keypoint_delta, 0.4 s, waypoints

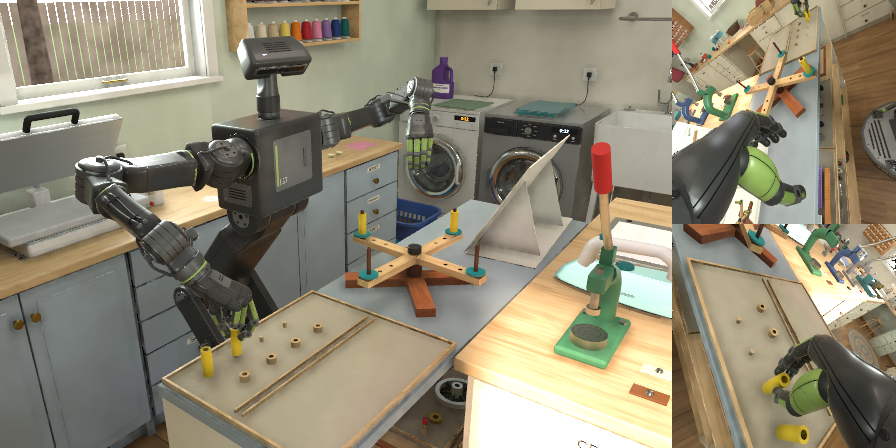R -206 597 969, 0 100 -1, 100 0 0, 13, tips 14 33 124, 23 61 125, 6 61 125, -10 43 56, -22 42 51. L 219 457 1671, 0 100 0, 12 0 99, 72, tips 15 -3 124, 21 -90 125, 4 -90 126, -12 -91 121, -28 -93 108. Base. Camera 663, -1 36 93, 100 2 0

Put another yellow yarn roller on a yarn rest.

R518391505513501500488501500t501506498i500497499m500496499r500500501l501500500 L500500500499500496500500505t500500501i500500501m500500500r500500500l500500500 B500500500
